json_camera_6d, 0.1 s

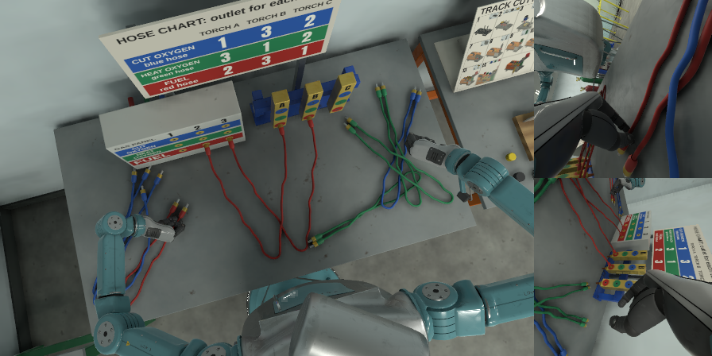R 407 -104 1061, 13 -47 87, -98 -21 4, 10, tips 15 29 124, 15 65 125, 7 44 74. L -285 138 1254, 30 -29 91, -87 -48 13, 0, tips 14 -37 125, 16 -55 127, 6 -44 74. Base. Camera 1274, 0 -19 -98
{"right": {"position": [0.407, -0.104, 1.061], "rotation": [-0.164, 0.855, 0.491, -0.977, -0.208, 0.036], "gripper": 0.010, "thumb": [0.015, 0.029, 0.124], "index": [0.015, 0.065, 0.125], "middle": [0.007, 0.044, 0.074]}, "left": {"position": [-0.285, 0.138, 1.254], "rotation": [-0.399, 0.829, 0.391, -0.868, -0.480, 0.131], "gripper": 0.000, "thumb": [0.014, -0.037, 0.125], "index": [0.016, -0.055, 0.127], "middle": [0.006, -0.044, 0.074]}, "base": [0.000, 0.000, 0.000]}

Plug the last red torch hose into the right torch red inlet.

{"right": {"position": [0.406, -0.104, 1.061], "rotation": [-0.164, 0.856, 0.491, -0.977, -0.208, 0.037], "gripper": 0.010, "thumb": [0.015, 0.029, 0.124], "index": [0.015, 0.065, 0.125], "middle": [0.006, 0.043, 0.074]}, "left": {"position": [-0.284, 0.138, 1.256], "rotation": [-0.399, 0.830, 0.389, -0.868, -0.479, 0.133], "gripper": 0.000, "thumb": [0.019, -0.068, 0.111], "index": [0.023, -0.021, 0.109], "middle": [0.006, -0.044, 0.071]}, "base": [0.000, 0.000, 0.000]}
